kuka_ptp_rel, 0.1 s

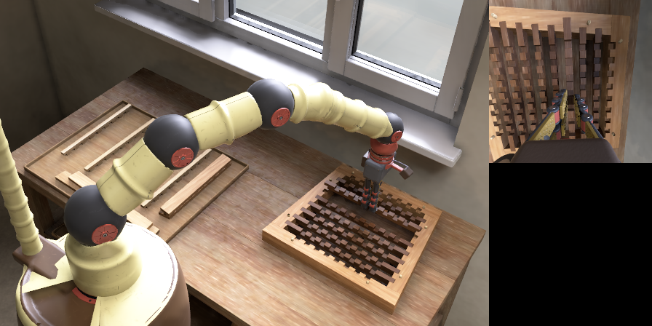R joints 26 55 20 50 0 55 -115, 727 -343 90, -1 1 -100, 100 -2 -1, 13. Torso joints 259. Base. Camera -485 -761 1388, 59 43 -68, 58 -81 0

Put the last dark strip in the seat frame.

PTP_REL {A1 0.04, A2 0.23, A3 0.12, A4 -0.05, A5 0.06, A6 -0.39, A7 0.20}
GRIP(8.8)
